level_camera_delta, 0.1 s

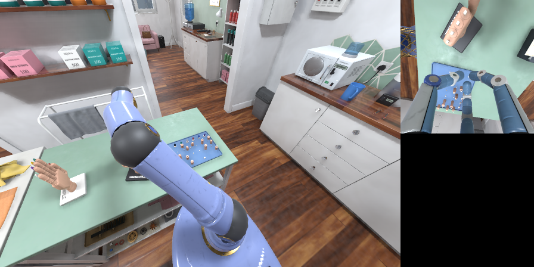R -299 522 458, 0 100 0, -18 0 98, 12, tips 0 -15 145, 11 6 145, -12 7 144. Base. Camera 731, 0 72 69, 100 0 0

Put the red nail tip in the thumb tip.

R537510526500535500508t500497502i504503502m496503502
